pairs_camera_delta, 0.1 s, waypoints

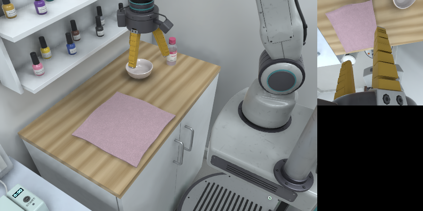R -43 -143 810, 0 73 68, 45 -61 65, 96. Camera 1505, 0 -73 -68

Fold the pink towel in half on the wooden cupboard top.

position x=+13 y=+16 z=+12 rotation rx=+0.1 ry=-10.3 rz=-9.6 grip=-47
